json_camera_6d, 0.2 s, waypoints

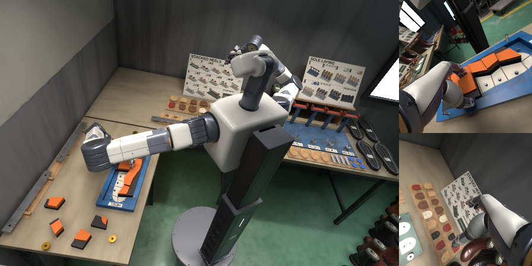R 196 -397 1482, -16 72 68, -50 -65 57, 96, tips 15 -12 123, 21 106 124, 4 106 125, -13 107 122, -28 104 102. L -385 161 1238, -6 78 62, -100 -4 -5, 60, tips 16 -9 124, 24 -85 126, 7 -83 125, -10 -43 56, -22 -41 51. Camera 1066, 16 -72 -68
{"right": {"position": [0.196, -0.397, 1.482], "rotation": [-0.853, 0.243, -0.462, -0.496, -0.654, 0.571], "gripper": 0.096, "thumb": [0.015, -0.012, 0.123], "index": [0.021, 0.106, 0.124], "middle": [0.004, 0.106, 0.125], "ring": [-0.013, 0.107, 0.122], "little": [-0.028, 0.104, 0.102]}, "left": {"position": [-0.385, 0.161, 1.238], "rotation": [0.017, 0.625, -0.780, -0.998, -0.036, -0.051], "gripper": 0.060, "thumb": [0.016, -0.009, 0.124], "index": [0.024, -0.085, 0.126], "middle": [0.007, -0.083, 0.125], "ring": [-0.010, -0.043, 0.056], "little": [-0.022, -0.041, 0.051]}}

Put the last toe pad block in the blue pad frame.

{"right": {"position": [0.196, -0.397, 1.481], "rotation": [-0.852, 0.243, -0.463, -0.497, -0.654, 0.571], "gripper": 0.096, "thumb": [0.015, -0.012, 0.123], "index": [0.021, 0.106, 0.124], "middle": [0.004, 0.106, 0.125], "ring": [-0.013, 0.107, 0.122], "little": [-0.028, 0.104, 0.102]}, "left": {"position": [-0.385, 0.161, 1.237], "rotation": [0.017, 0.635, -0.773, -0.998, -0.039, -0.054], "gripper": 0.059, "thumb": [0.015, -0.008, 0.124], "index": [0.024, -0.085, 0.126], "middle": [0.007, -0.083, 0.125], "ring": [-0.010, -0.043, 0.056], "little": [-0.021, -0.041, 0.052]}}
